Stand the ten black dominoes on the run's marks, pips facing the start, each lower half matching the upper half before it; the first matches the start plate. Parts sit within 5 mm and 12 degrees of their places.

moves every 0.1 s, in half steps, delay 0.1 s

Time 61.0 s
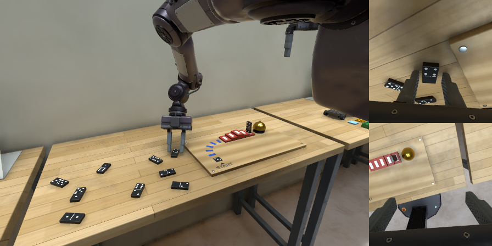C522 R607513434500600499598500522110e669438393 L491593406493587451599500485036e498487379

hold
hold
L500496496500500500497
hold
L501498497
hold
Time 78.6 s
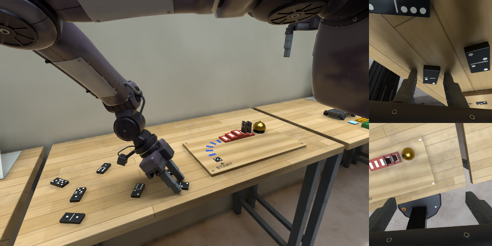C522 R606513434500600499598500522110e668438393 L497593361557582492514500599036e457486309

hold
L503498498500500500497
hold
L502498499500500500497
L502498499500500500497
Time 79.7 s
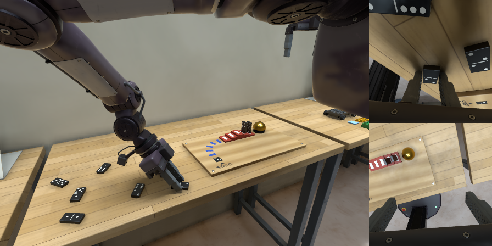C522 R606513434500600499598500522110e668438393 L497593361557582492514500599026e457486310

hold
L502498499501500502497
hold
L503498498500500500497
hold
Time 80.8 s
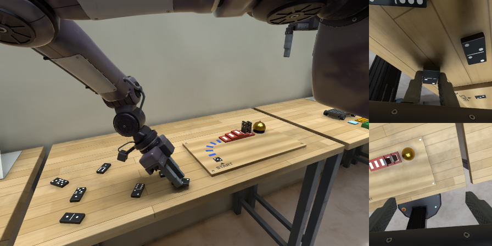C522 R606513434500600499598500522110e668438393 L498589362558581493516498599024e457485308

L522458529525524494500
L523462530527526495500
L525466529526526496500
L524472528526526496500
L522476529527526495500
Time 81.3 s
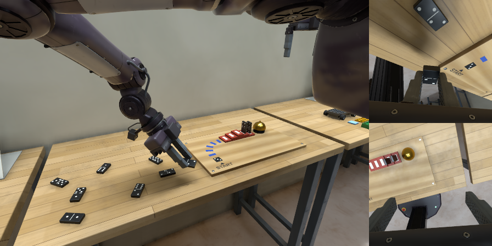C522 R606513434500600499598500522110e668438393 L503578369560580498536476590024e457484306

L522478529528526497500
L521480527528524497500
L521482527528524497500
L522482529527524498500
L525482529528524499500
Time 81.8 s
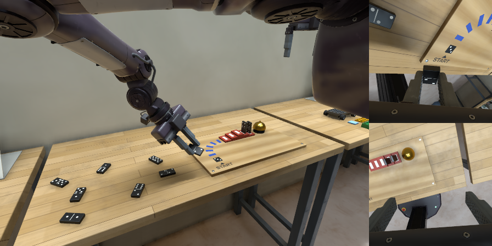C522 R606513434500600499598500522110e668438393 L509573378563578504555452569024e457483308

L525484529529524498500
L526488526528524499500
L526488526529524501500
L526490526529524501500
L526490526529524498500
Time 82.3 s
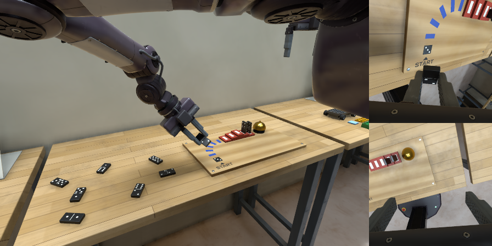C522 R606513434500600499598500522110e668438393 L515569386565575509567437539024e457484311

L524492528531524500500e499496522
L522492529529524501500
L522490531530522503500
L523492530530522503500
L526492531530522503500
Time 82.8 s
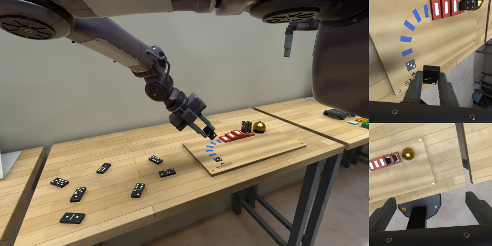C522 R606513434500600499598500522110e668438393 L521567394568572515572431504024e457484316

L523492530530522503500
L523494530530522503500
L523496530530522503500
L526496531530522503500
L528496530531522504500
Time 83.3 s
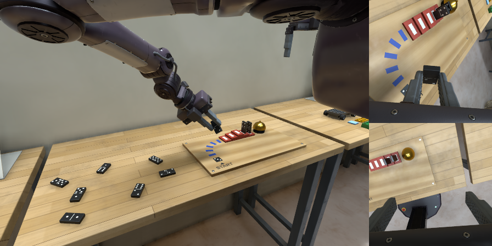C522 R606513434500600499598500522110e668438393 L528566403570568520571437468024e458485323

L527496528531520504500
L527496528531520504500
L528498530532520506500
L529500532532520506500
L529502532531520504500
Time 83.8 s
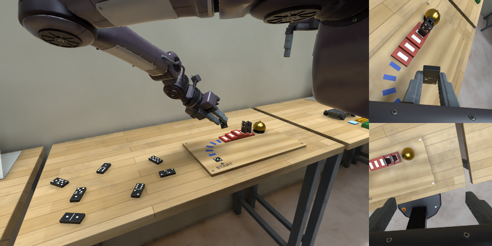C522 R606513434500600499598500522110e668438393 L536565412572565525563454438024e459487329

L528504534532520506500e511504538
L531506535532518506500
L533508538532518506500
L535514542530518507500
L535516546531518509500
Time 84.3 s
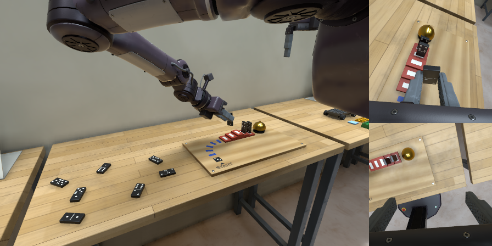C522 R607513434500600499598500522110e668438393 L544567422574560530551479416024e462489339

L536524544526514508500
L535528537517510504500
L526526524508504502500
L516524511
L508518505
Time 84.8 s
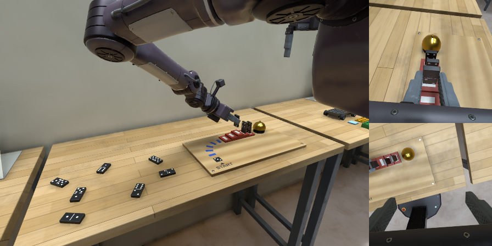C522 R607513434500600499598500522110e669438393 L553574433575558532541499409024e469494351

L506512501
hold
hold
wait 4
L499498498
hold
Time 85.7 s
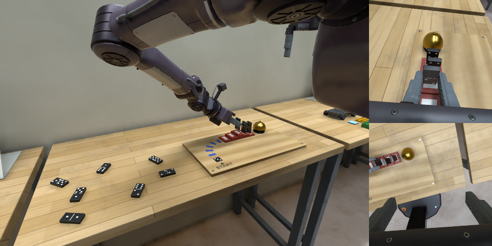C522 R607513434500600499598500522110e669438393 L554577434575558533541499409024e471496353

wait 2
L502502496
L504506495503502501500
L504508495
L503510493
L503510493
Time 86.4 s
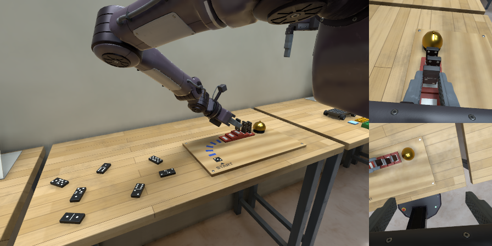C522 R607513434500600499598500522110e669438393 L555578434575557533540500408024e471497353

L502508496
L501504497
hold
hold
L501498497
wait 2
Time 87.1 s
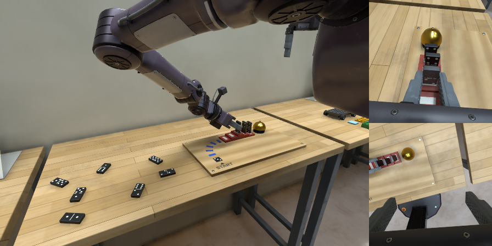C522 R607513434500600499598500522110e669438393 L555580433575557533540500408024e471498353

hold
hold
hold
L502498499500500500520
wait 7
L498498497
L495494496
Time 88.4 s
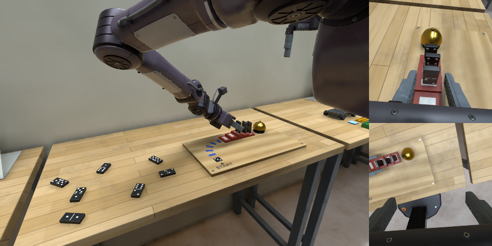C522 R607513434500600499598500522110e669438393 L555580433575557533540500408044e471498353

L491488494
L485482491
L479480489
L478478488
L482478490
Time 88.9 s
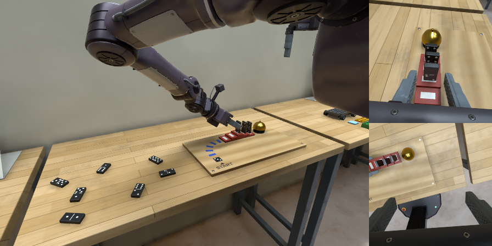C522 R607513434500600499598500522110e669438393 L551577432575557533540500408044e469495350

hold
hold
L501500497
hold
L498496497
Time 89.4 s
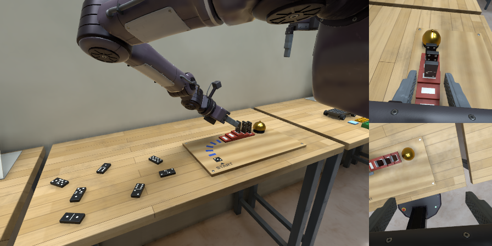C522 R607513434500600499598500522110e669438393 L549574431575557533540500408044e467494348

L491492494
L483486487499500503500
L473482479497500507500
L463480471494500513500
L453482461490500525500
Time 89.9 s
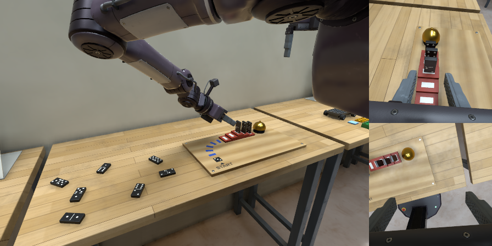C522 R607513434500600499598500522110e669438393 L545572428574559532540500408044e465491344

L448484457487502532500
L449490459485502533500
L451494458484500535500
L454496456484500535500
L456498454484502535500
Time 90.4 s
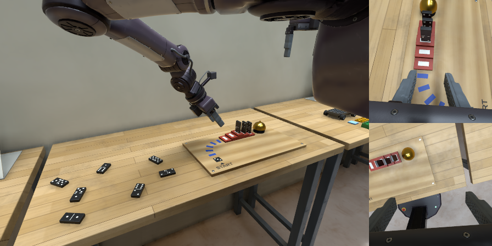C522 R607513434500600499598500522110e669438393 L531569418554581524540501408044e462481338

L457500456484502535500
L459502460484500535500e509472523
L459504460484500535500
L459504460484502535500
L459506460484502535500
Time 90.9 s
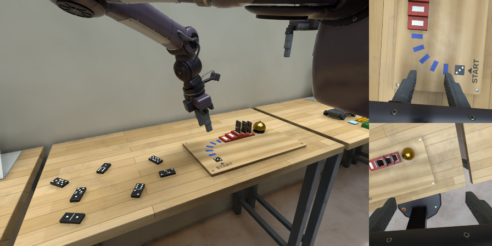C522 R607513434500600499598500522110e668438393 L518569406524596512539501408044e463474340

L459508460484500535500
L460510461484500535500
L460512461484502535500
L462514460484502535500
L463514459484500535500e535488553
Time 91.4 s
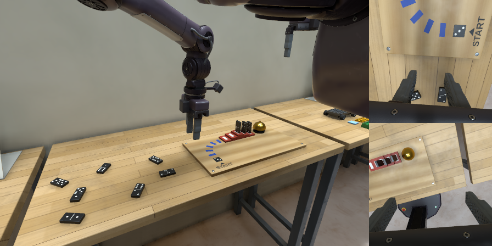C522 R607513434500600499598500522110e668438393 L506572396491600497538501407044e467471349

L462516458484500535500e543480558
L458518455484500535500
L455522453484500535500e546500556
L455528453487502532500e547502553
L460532459490502525500
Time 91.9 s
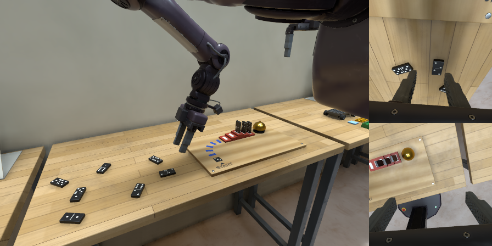C522 R607513434500600499598500522110e668438393 L494578384459590483537500407044e477469362

L469536465492500517500
L481532477
L490526487499500503500
L495520491
L500512496
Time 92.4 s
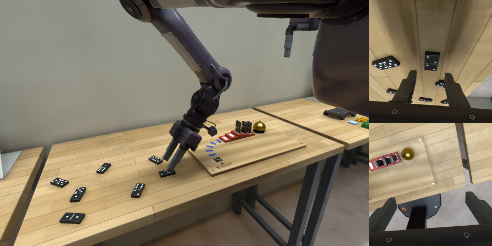C522 R607513434500600499598500522110e669438393 L487586377447582478537499407044e482474368

hold
L502500499
hold
hold
L502506499500500500497
L500512500
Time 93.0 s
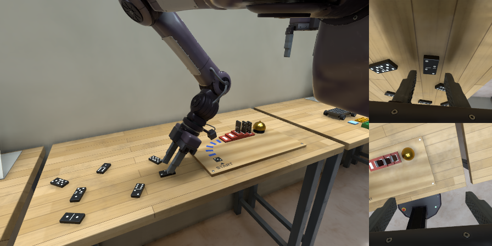C522 R607513434500600499598500522110e669438393 L486588377447582478537499407044e482476368

L500514500
L499516498
L501512497
L501506497502500499497
L501504497
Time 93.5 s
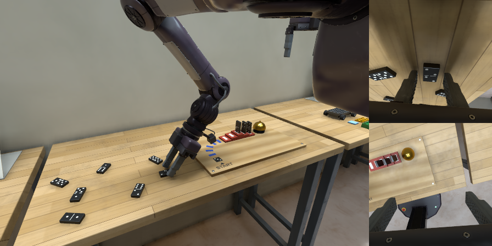C522 R607513434500600499598500522110e669438393 L486592377446582478537499407041e484478369

L501504497
hold
hold
L501498497500500500497
hold
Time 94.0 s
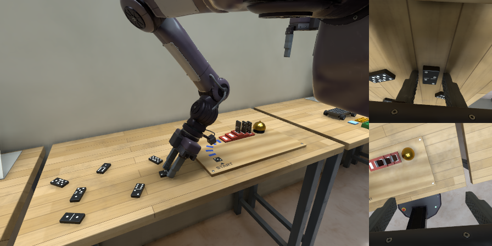C522 R607513434500600499598500522110e669438393 L486593377447582479537500407038e483479369

L499498498500500500497
hold
L502498499500500500497
hold
L502500499500500500497
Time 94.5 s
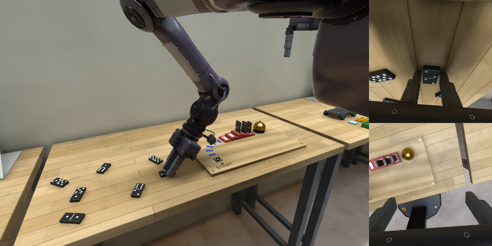C522 R607513434500600499598500522110e669438393 L486593377447582479537500407029e483479369

hold
L501498497500500500497
hold
L499498498500500500497
hold
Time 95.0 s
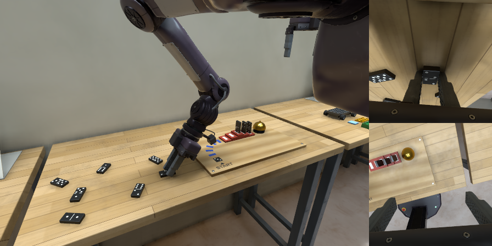C522 R607513434500600499598500522110e669438393 L486593377447582479537499407024e483479369

L501498497501500502497
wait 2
L502500499500500500497
hold
L502498499
L502488499
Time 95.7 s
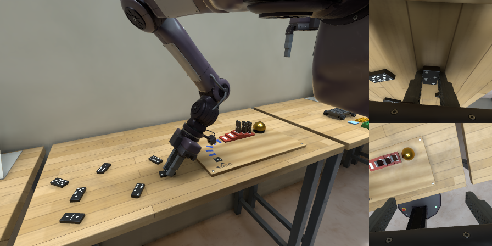C522 R607513434500600499598500522110e669438393 L486593377446582479537500407024e484479370

L502476499
L507466503502498496500
L512456509504498491500
L523448519507500481500
L534444528510500475500
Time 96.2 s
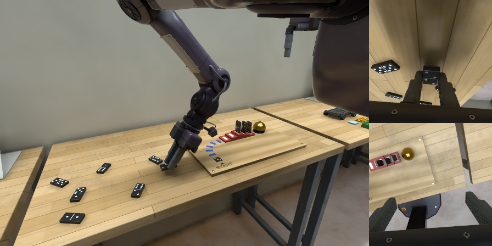C522 R607513434500600499598500522110e669438393 L488586378450584480537500407024e481474367

L537450534514500470500e468460452
L535460535515500467500
L535468535515500467500
L538470535515498467500
L540474534513498468500e471510452
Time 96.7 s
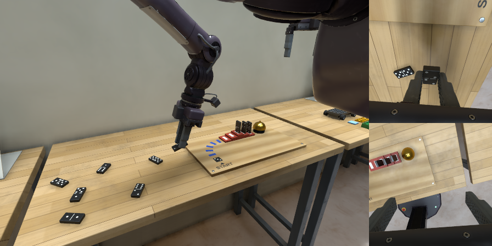C522 R607513434500600499598500522110e669438393 L498574387476597491537501407024e470464352

L539476533513500468500
L538480535515500467500
L541482540517498466500
L542486538514498466500
L541490536514500466500
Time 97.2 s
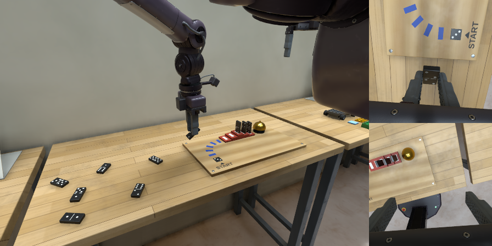C522 R607513434500600499598500522110e668438393 L509568398507600504538501408024e463468340

L543494535515500467500
L544494537515498467500
L545496536515498467500
L546496537515500467500
L546498537515500467500
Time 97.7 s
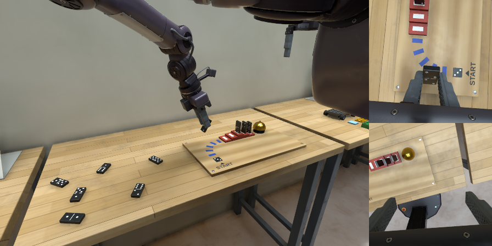C522 R606513434500600499598500522110e668438393 L521566408538591517540501408024e461473335

L547502539514500466500
L551506541514500466500
L557508543515498467500
L559516546515498467500
L559526546513500471500
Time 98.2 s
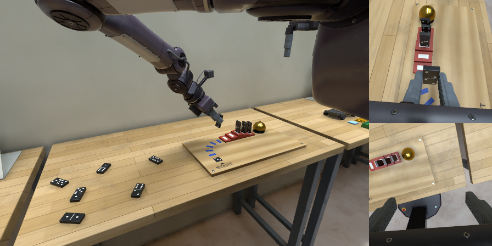C522 R606513434500600499598500522110e668438393 L534567420564572528540500408024e461481337

L551532541509500480500
L542534530506498487500
L529530520
L516526511
L509520504
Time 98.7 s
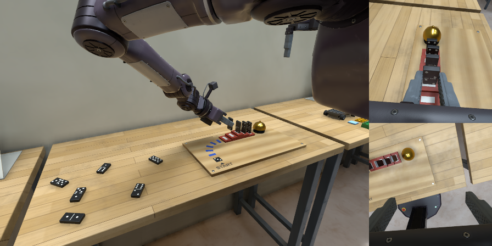C522 R607513434500600499598500522110e668438393 L546575430575557533540500409024e467492348

L507514500
hold
hold
hold
L501502497
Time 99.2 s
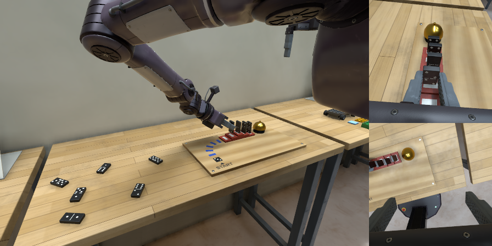C522 R607513434500600499598500522110e669438393 L547579431575557533541500409024e468494350

L502506496
L504508495
L502508496
L501506497
L501504497
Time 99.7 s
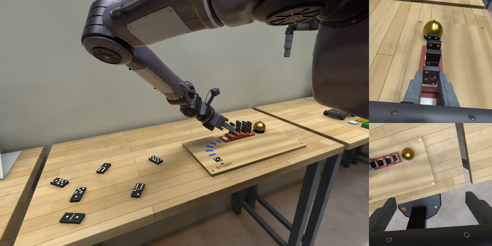C522 R607513434500600499598500522110e669438393 L548581431575557533541500409024e469495350

L502504496
hold
L501500497
hold
L499500498
hold
L502500499
L503502501
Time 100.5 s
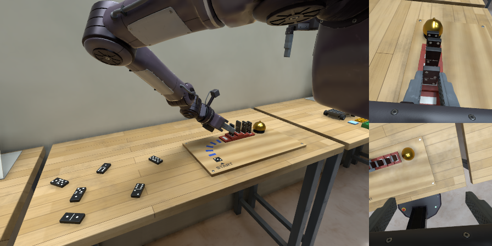C522 R607513434500600499598500522110e669438393 L548582430575557533541500409024e469495350

L502498499
hold
hold
hold
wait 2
L502498499500502500520
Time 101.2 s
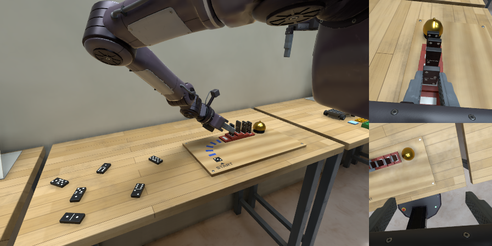C522 R607513434500600499598500522110e668438393 L548582430575557533541500409024e469495350

hold
hold
hold
hold
hold
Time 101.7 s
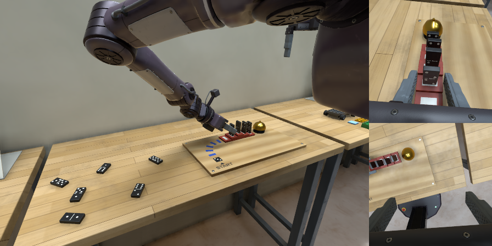C522 R607513434500600499598500522110e669438393 L548582431575557532540500408044e469495350

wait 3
L497494495
L491488494
L487484490
L481480488
L477476486
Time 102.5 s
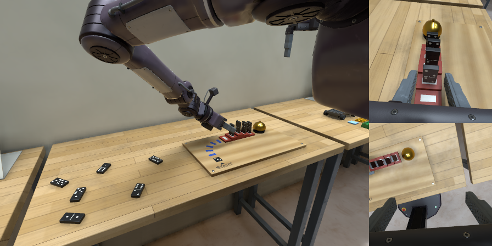C522 R607513434500600499598500522110e669438393 L546580430575557533540500408044e468494348

L479478489
L489488493
hold
hold
hold
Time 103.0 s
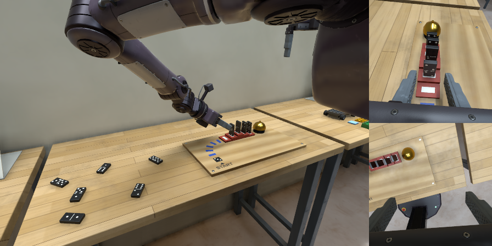C522 R607513434500600499598500522110e668438393 L542576428575557533540500408044e465491345

hold
L494492494
L487486490500498500500
L477484481498496501500
L467482473498494504500
L453482461494490506500
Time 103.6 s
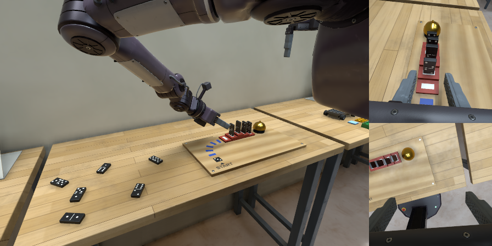C522 R607513434500600499598500522110e669438393 L539574426575558533541499409044e463490341

L443484448491484505500
L438486442491478508500
L437488435489476509500
L437492435489476509500
L438496437491474508500
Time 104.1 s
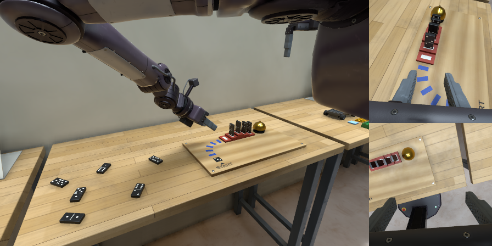C522 R606513434500600499598500522110e668438393 L522570412564565541556496417044e457485320

L441498438491472508500
L442502437491470508500
L441502438494470506500
L441504438496470505500
L442506437496470505500e531498417
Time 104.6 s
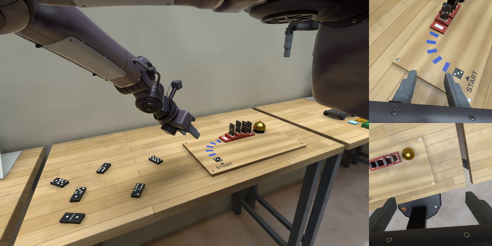C522 R606513434500600499598500522110e668438393 L504570395547573551577495436044e459482294

L444506436496470505500
L444508436499470506500
L443512434500470504500e543492429
L444518436501470502500
L443520438504470502500
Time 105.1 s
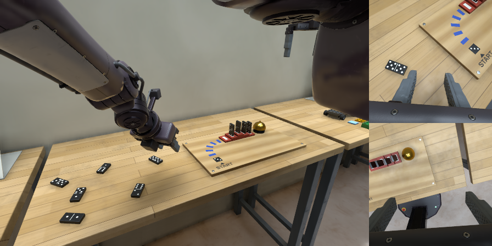C522 R606513434500600499598500522110e668438393 L487572377527575560592497462044e470480270

L442526440504472502500e537496456
L444530443504476502500
L451532450503482501500
L462534458503488501500
L476530472
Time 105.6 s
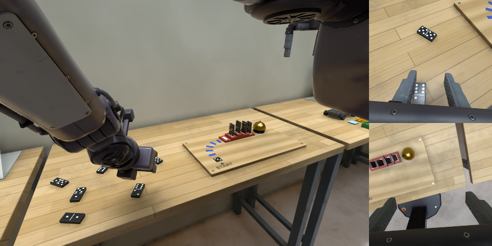C522 R606513434500600499598500522110e668438393 L471580362511574567599499485044e478479259

L487524482500498500500e497512502
L495518491
L500514496
L501508497
hold
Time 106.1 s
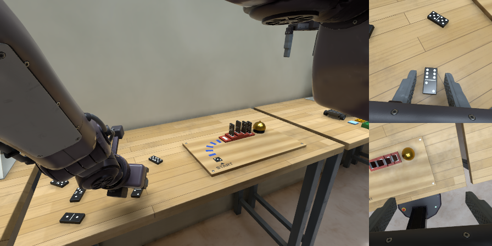C522 R606513434500600499598500522110e668438393 L467587358509573568599499487044e478481260

L502498499
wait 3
L503498498
L504498500
hold
hold
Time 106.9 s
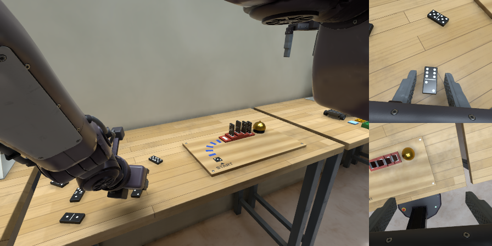C522 R606513434500600499598500522110e668438393 L467587358509573567599499488044e478481260

hold
L503506498500500500497
L503514498
L503516498
L504514500
L502510499501500502497
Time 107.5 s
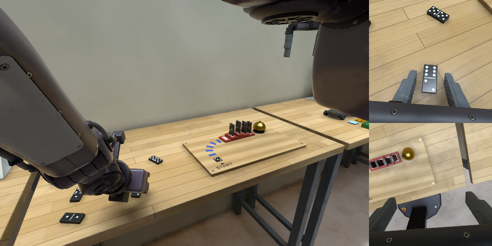C522 R606513434500600499598500522110e668438393 L468590357509573567599499487040e476482262

L502508496
L503506498500500500500
hold
hold
L502500499500500500497
